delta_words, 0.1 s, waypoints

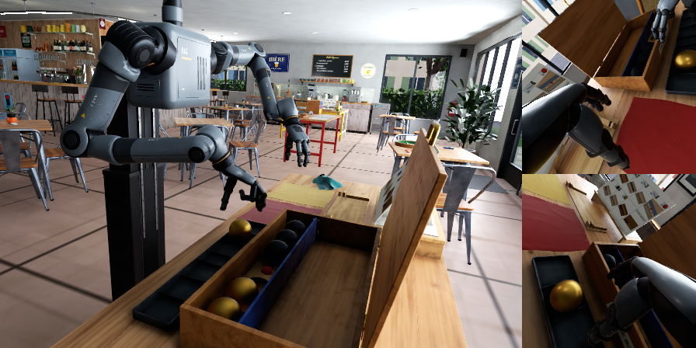R -38 348 925, -1 100 -4, 98 1 22, 91, tips 16 -7 123, 28 100 124, 6 100 125, -13 40 66. L 146 272 1254, 0 100 0, -47 0 88, 89, tips 17 6 124, 28 -100 125, 6 -100 125, -13 -40 66. Base. Camera 495, 1 26 97, 100 -6 0

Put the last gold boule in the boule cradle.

R down 10 away 40 tipaway 1 cw 1 open 1t501500500i500500500m500501500r500501499 L right 1 down 1 close 1t500499500i500501500m500500500r500500500 B500500500
